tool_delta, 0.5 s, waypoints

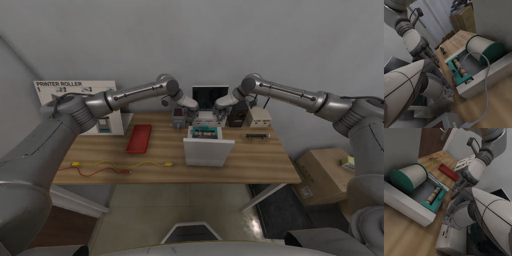R 150 495 507, 0 100 0, -100 0 5, 0, tips 18 44 134, 19 56 136, 7 47 79, -11 43 70. L -8 503 507, 0 100 0, -100 0 5, 0, tips 17 -44 135, 18 -58 136, 7 -46 80, -11 -43 72. Base. Head -3 48. Camera 1459, 0 75 67, 100 0 0

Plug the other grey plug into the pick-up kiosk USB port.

R505499545500500500500t503529487i505472486m500500494r500500495 L498495537500500500500t503471486i505529485m500500494r500500494 B500499500
